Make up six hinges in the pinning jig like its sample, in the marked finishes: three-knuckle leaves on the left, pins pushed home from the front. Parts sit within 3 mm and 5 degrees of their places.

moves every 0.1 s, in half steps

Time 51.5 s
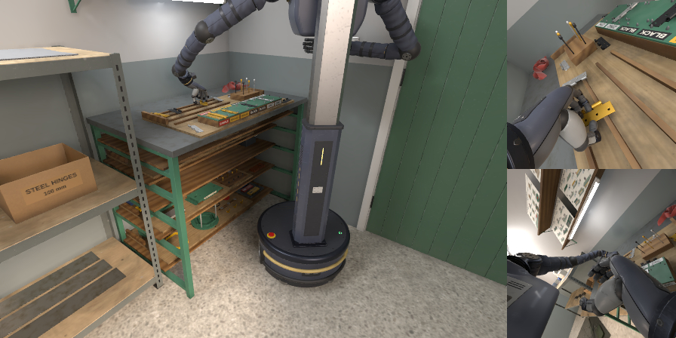C528 R576520638439491421421501561045t515517624i521577625m504577625r488578622l473580609e688526614 L430604655506600494431500428011t517471607i518436608m506455564r490459557l478459552e450509598

L509472502498512499500r500499500
L517468505494522498500
L527466508491536498500
L535464509490546496500
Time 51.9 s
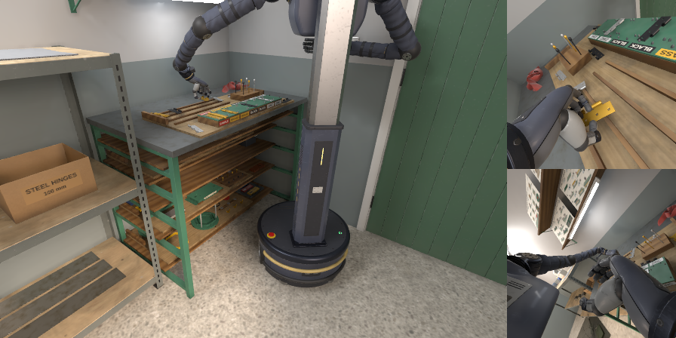C528 R576520638439491421421501561045t515517624i521577625m504577625r488578622l473580609e688526614 L433597655506599489419498441011t517471607i518436608m506455564r490458557l478459552e448505599

L542462507490554494500
L546460503488560492500e500488540
L548462497490564494500
L548464494492564493500
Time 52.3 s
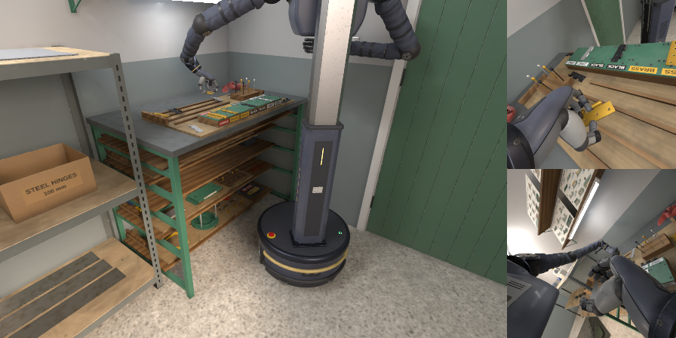C528 R576520638439491421421501561045t515517624i521577625m504577625r488578622l473580609e688526614 L443589656503598479402499482010t517471607i518436608m506455564r490458557l478459552e447502606

L549468490492562493500
L551472484494562495500
L551474478497562495500
L549478474498562496500
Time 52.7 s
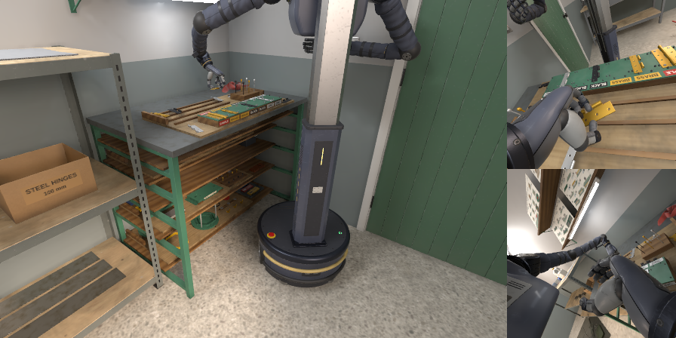C528 R576520638439491421421501561045t515517624i521577625m504577625r488578622l473580609e688526614 L453583652495597476405503530010t517471607i518436608m506455564r490458557l478459552e447500608

L549482468498562496500
L547486464498562496500
L547492459498562496500
L547496456500562497500
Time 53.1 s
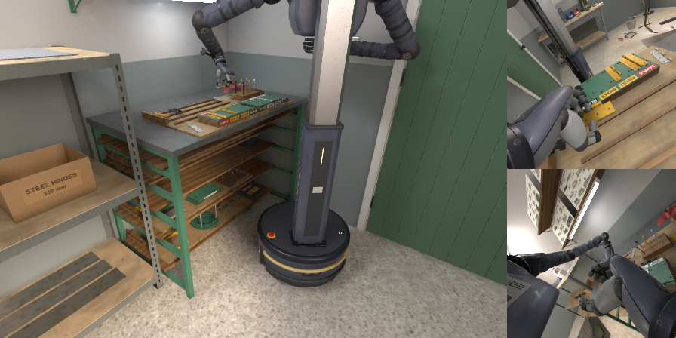C528 R576520638439491421421501561045t515517624i521577625m504577625r488578622l473580609e688526614 L464580645487597480430505571010t517471607i518437608m506455564r490458557l478459552e446499607

L544502453501562496500e495492496
L542506449501562496500
L540508448501562496500
L539514444500562497500
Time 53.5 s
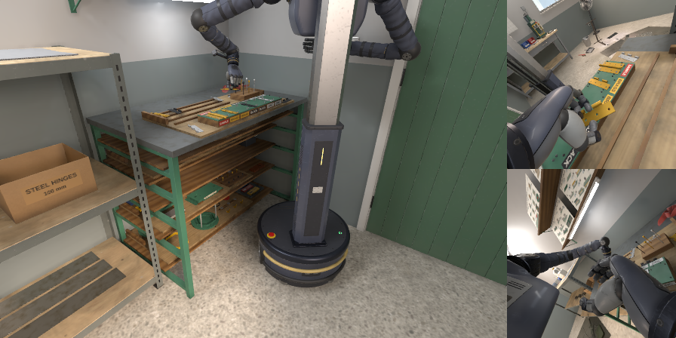C528 R576520638439491421421501561045t515517624i521577625m504577625r488578622l473580609e688526614 L472581635482598488466505594010t517471607i518437608m506455564r490458557l478459552e445498605

L536518444501562496500
L536522444501562493500
L532524445499562492500
L529528446499562492500
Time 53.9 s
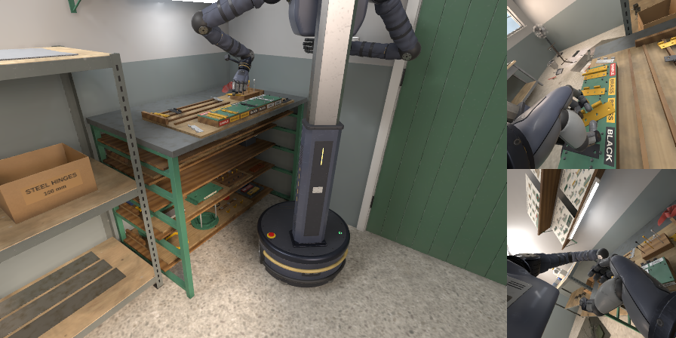C528 R576520638439491421421501561045t515517624i521577625m504577625r488578622l473580609e688526614 L481586622484599499520505598010t517471607i518437608m506455564r490458557l478459552e446501603

L526528449501558490500
L521530455502552489500
L513536467502538491500
L509538481500524494500
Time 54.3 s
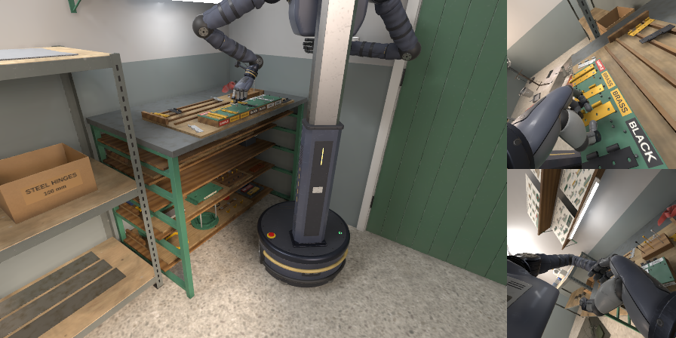C528 R576520638439491421421501561045t515517624i521577625m504577625r488578622l473580609e688526614 L486593613492600505556500583010t517471607i518437608m506455564r490458557l478459552e448505601

L504522493500512497500
L501506498
hold
hold
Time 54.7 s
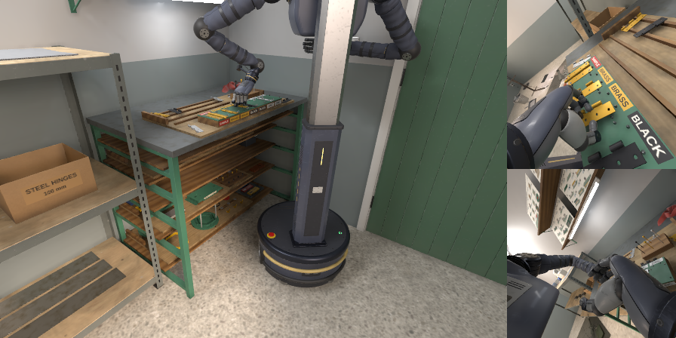C528 R576520638439491421421501561045t515517624i521577625m504577625r488578622l473580609e688526614 L486596611493600505560500580010t517471607i518437608m506455564r490458557l478459552e449506601

L498506499502496507500
L500512497502494513500
L501512498
L500510500500500503500
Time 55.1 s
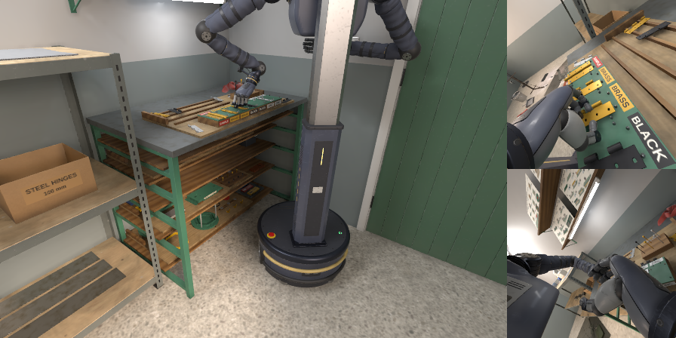C528 R576520638439491421421501561045t515517624i521577625m504577625r488578622l473580609e688526614 L486598611488599506558502581010t517471607i518437608m506455564r490458557l478459552e450509601

L500506503
L500504503
L499502504t501498498i501504498
Lm500500502r500500501l501501501
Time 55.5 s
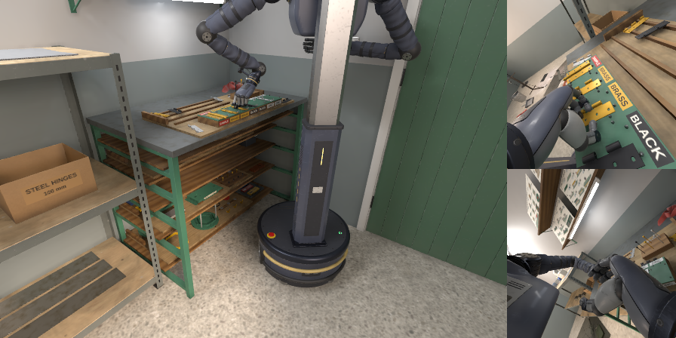C528 R576520638439491421421501561045t515517624i521577625m504577625r488578622l473580609e688526614 L486599612488599506558502581010t517471606i518436608m506455564r490458557l478459552e451510601

hold
hold
Lt500499499i500503499
L499498502t500500501i500501500m500500499r500500499l500499499
Lt500502500i500499500
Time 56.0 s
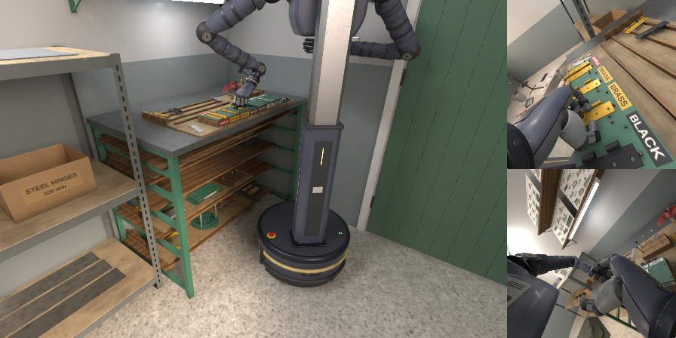C528 R576520638439491421421501561045t515517624i521577625m504577625r488578622l473580609e688526614 L486599612487599506558502581010t517471606i518436608m506455566r490458558l479459553e451510601

L500498500t500503500i500497500
L500494500t500505500i500495500m500500499
L500490500t499508500i499491500m500501502r500500502l500501502
L498480499t498510501i499490499m500501505r500502503l500502503
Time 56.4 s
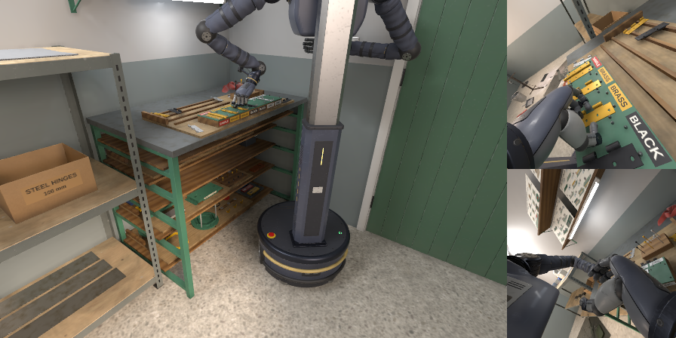C528 R576520638439491421421501561045t515517624i521577625m504577625r488578622l473580609e688526614 L486598612487599506558502581016t517475606i518432609m506455565r490458558l478459552e450509601

L495470493t498507500i499492499m500500506r500503504l501502503
L483466474501498498500m500500506r500502504l501502503
L467468453t500501500m500500505r500501503l501501503
L451470428502500501500l500500502
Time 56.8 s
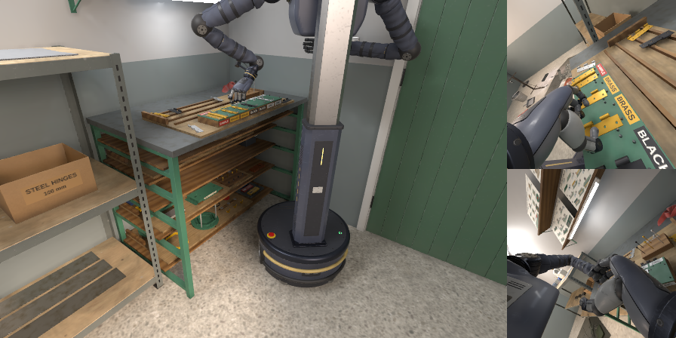C528 R576520638439491421421501561045t515517624i521577625m504577625r488578622l473580609e688526614 L482591607488599507558501582029t515483607i516423608m506456572r490461563l479462556e446501598

L440474410500502503500r500500502l500500502
L434480402499506504500
L433486401499510507500l500500502
L431494403496516507500r500499501
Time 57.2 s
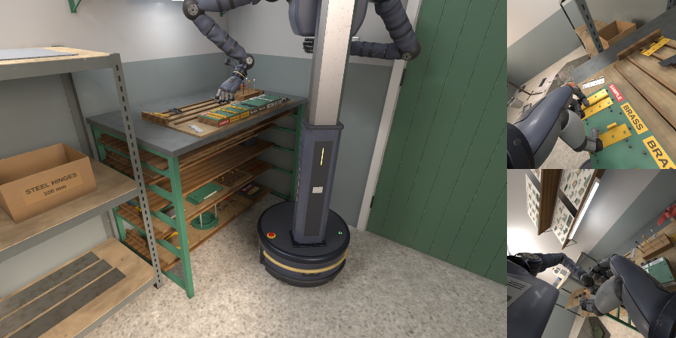C528 R576520638439491421421501561045t515517624i521577625m504577625r488578622l473580609e688526614 L470587588485599507560503580029t516483607i516423608m506456574r490461565l479462558e440485590

L430502404493520508500r500499501
L427514404495522503500r500499501
L426524406495524496500
L428532415496526489500
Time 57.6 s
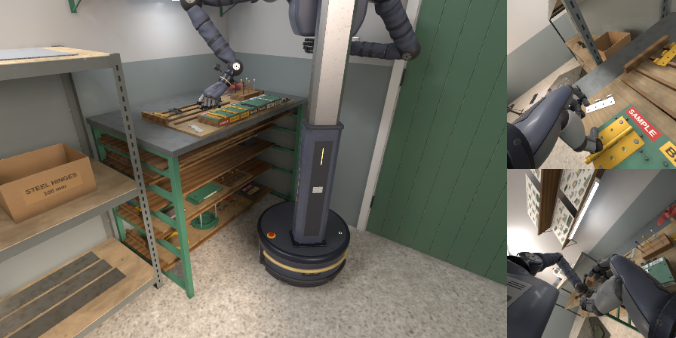C528 R576520638439491421421501561045t515517624i521577625m504577625r488578622l473580609e688526614 L452589564484599507574507567029t516483607i516423608m506456574r490460566l479461559e439479586

L433536431498524485500
L453540454498516487500
L474540475499508492500
L489524491
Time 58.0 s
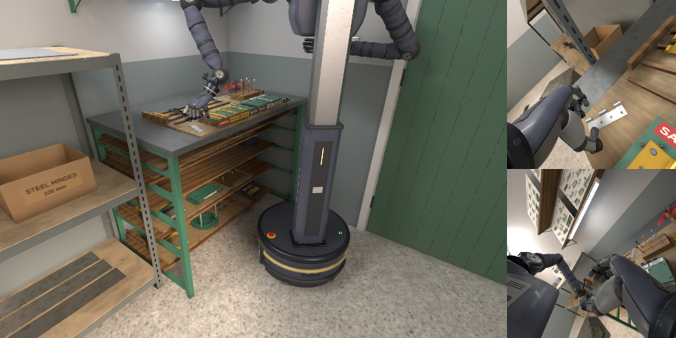C528 R576520638439491421421501561045t515517624i521577625m504577625r488578622l473580609e688526614 L441598553495600507582500557029t516483607i516423608m506456574r490460566l479461559e440482585

L498508499498500499500
L502500501
hold
hold
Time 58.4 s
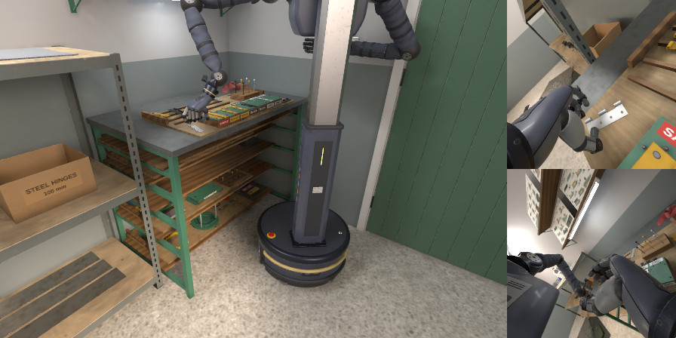C528 R576520638439491421421501561045t515517624i521577625m504577625r488578622l473580609e688526614 L441599553495600507582500557029t516483607i516423608m506456574r490460566l479461559e440482584

hold
L490522515t501498500i500501500
L483542525t501494499i500505499m500500499r500500499l500499499
L489540519t501497499i500502499m499500500r499500500l501500500
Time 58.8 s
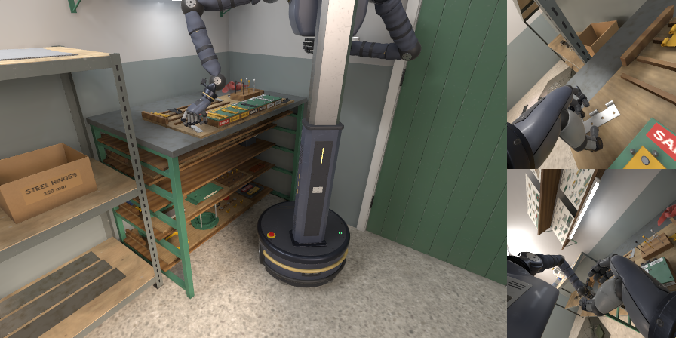C528 R576520638439491421421501561045t515517624i521577625m504577625r488578622l473580609e688526614 L439605556495600507582500557024t516480606i516425607m506456574r490460565l478461559e441485585

L496528507t501494498i501506498m500500498r500500498l500500499
L502518501t500502500i500500501m500500501r500500501l500500501
L501510498i500499501
hold
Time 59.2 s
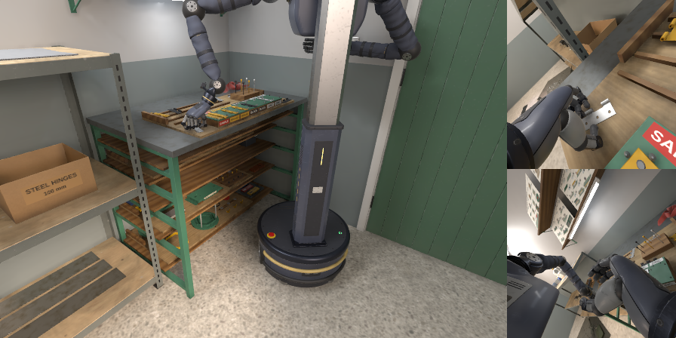C528 R576520638439491421421501561045t515517624i521577625m504577625r488578622l473580609e688526614 L439608556495600507582500557023t517479606i517427607m506456574r490460566l478461560e442489584

Lt500502501
hold
Lt500502501
Lt500498501i500503501
Lt500497501i500504501
Li500505500
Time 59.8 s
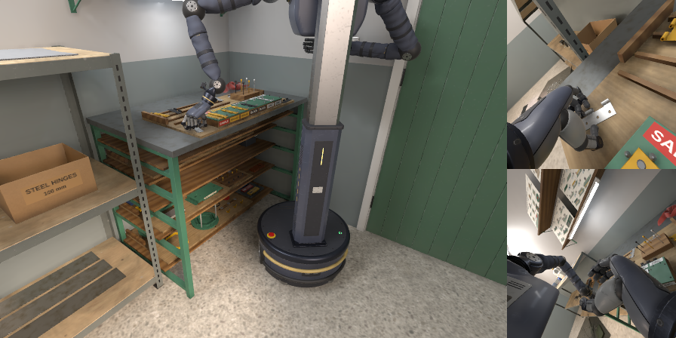C528 R576520638439491421421501561045t515517624i521577625m504577625r488578622l473580609e688526614 L439608556495600507582500557022t517479606i517428608m506456574r490460566l478461560e441488584

Lt500496500i501505500
Lt500496500i501505500
Li501505500
Lt499500500i500501500
Lt500497499i500503499m500500497r500500497l501500498
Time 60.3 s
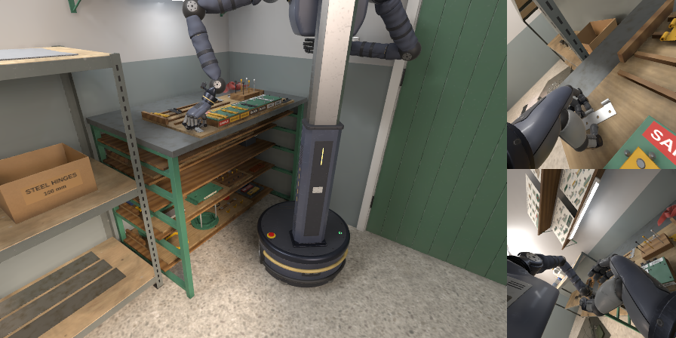C528 R576520638439491421421501561045t515517624i521577625m504577625r488578622l473580609e688526614 L439608557495600507582500557019t517478607i517433608m506456574r490460566l478461560e441488584

hold
L500504500t500495499i500504499m500500497r500500497l501500497
Lt500496499m500500497r500500497l501500497
hold
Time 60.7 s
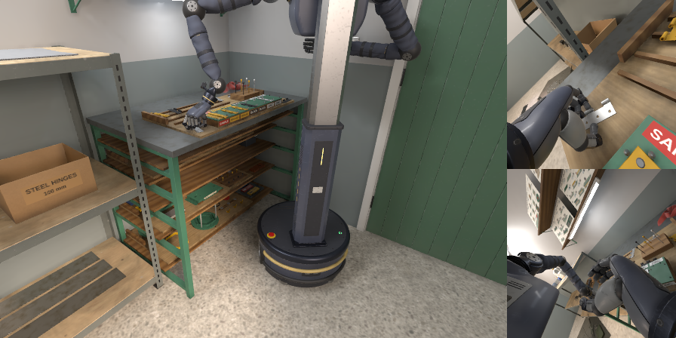C528 R576520638439491421421501561045t515517624i521577625m504577625r488578622l473580609e688526614 L439608557495600507582500557018t517477607i517432608m506456570r490460562l479461556e441489584

Lm500500497r500500497l500500498
Lm500500497r500500497l500500498
hold
Lt500496498i501506498m500500497r500499498l500499498
L498500499t500494498i501508497m500500497r500499498
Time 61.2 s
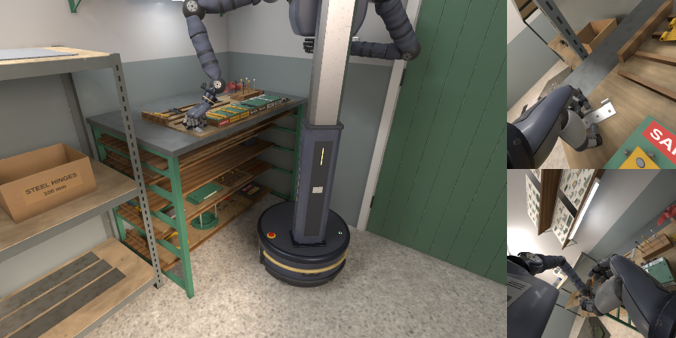C528 R576520638439491421421501561045t515517624i521577625m504577625r488578622l473580609e688526614 L439608557495600507582500557017t517476607i517432608m506456567r490460559l479460554e441488584

L498496499t500493498l500499498
L500486500m500499498r500499498
L502474501l500499499
L504462501499498502500
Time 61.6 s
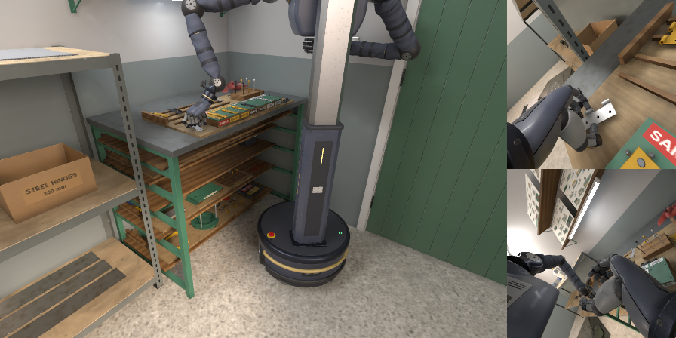C528 R575520638439491421421501561045t515517624i521577625m504577625r488578622l473580609e688526614 L439605557495600507582500557018t517477608i517433608m506455564r490459557l478459552e441486585

L514454505500494503500m500500499r499499499l500499499
L540450519498480509500
L569452534495464514500
L588452545497454519500
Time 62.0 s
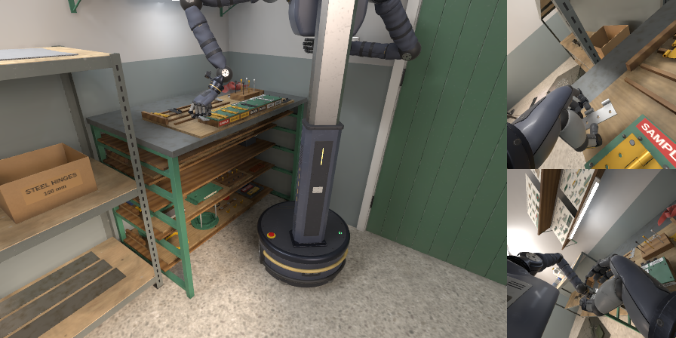C528 R576520638439491421421501561045t515517624i521577625m504577625r488578622l473580609e688526614 L447595560488599504573506569018t517476608i517433608m506455563r490458556l478458551e439480586

L597452553501450520500
L599454560504446520500
L598458564507444519500
L595464567510444519500
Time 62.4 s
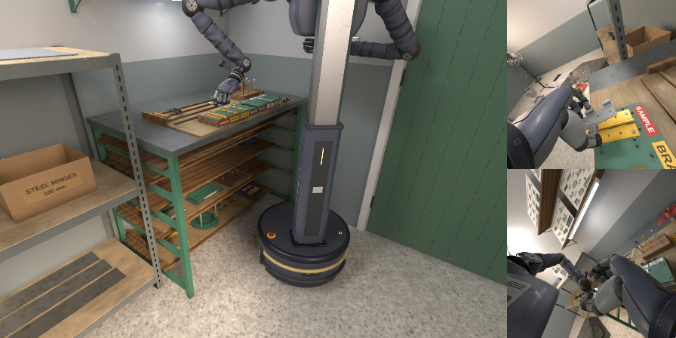C528 R576520638439491421421501561045t515517624i521577625m504577625r488578622l473580609e688526614 L468584573473596498538512592018t517477608i517433608m506455563r490458556l478458551e440486589

L593468570512444516500
L589472575515442516500
L583478578518442516500
L577484578521442513500
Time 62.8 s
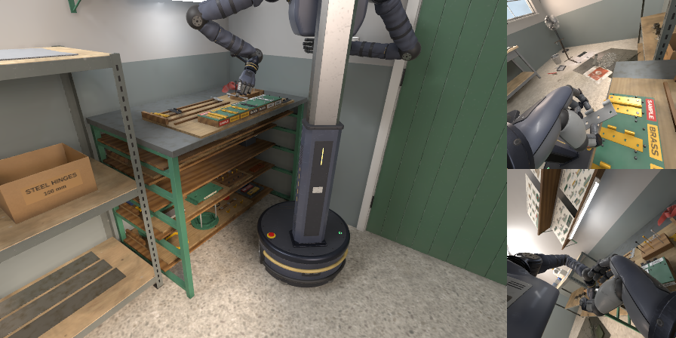C528 R576520638439491421421501561045t515517624i521577625m504577625r488578622l473580609e688526614 L487577589463593495495504600018t517477608i517433608m506455563r490458556l478458551e444496594

L570488578521442510500e516534533
L563492577521442510500e514526533
L558498577522442508500e513522525
L552502575522442506500
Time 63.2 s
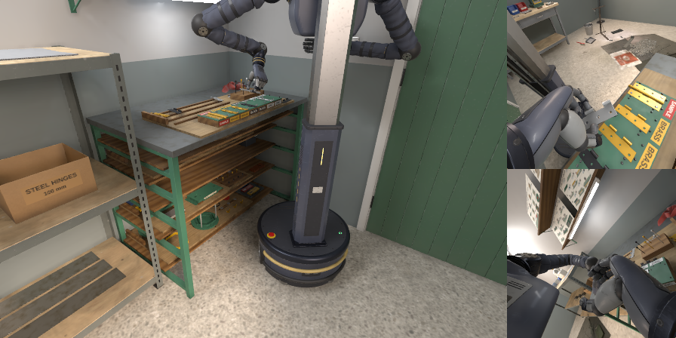C528 R576520638439491421421501561045t515517624i521577625m504577625r488578622l473580609e688526614 L501575606458591491452486587018t517476608i517433608m506455563r490458556l478458551e447503600

L546504572520440504500
L539506571520440502500
L533508569520442499500
L528512565520442499500
